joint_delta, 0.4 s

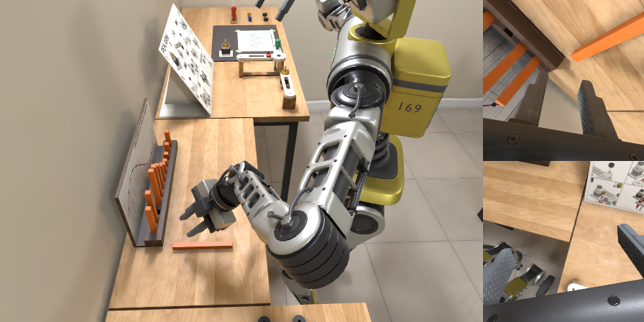R joints 41 62 12 129 -76 111 -172, 335 -279 377, 41 41 -82, 71 -70 1, 110. L joints 82 85 -122 137 13 -62 -47, 363 345 88, 62 19 -76, -66 65 -37, 34. Torso joints 442. Base. Camera 101 781 769, 21 -69 -69, -96 -29 0

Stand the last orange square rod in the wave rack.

L493496491493488499344500 B500500500
